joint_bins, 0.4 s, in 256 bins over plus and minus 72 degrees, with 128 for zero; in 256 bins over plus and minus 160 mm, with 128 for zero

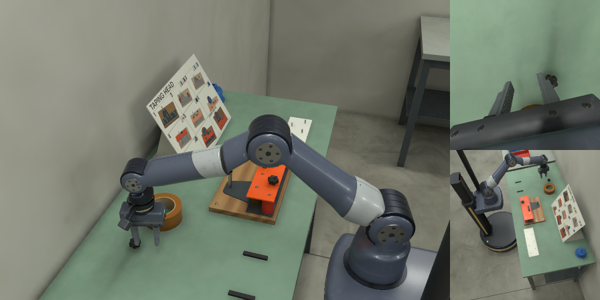R joints -12 59 46 0 74 87, 660 134 65, 0 1 -100, 97 26 0, 44. Torso joints 502. Base. Camera 177 914 997, 25 -77 -58, -95 -31 -1

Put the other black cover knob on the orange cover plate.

132 145 98 129 141 126 101 128 128 128 128
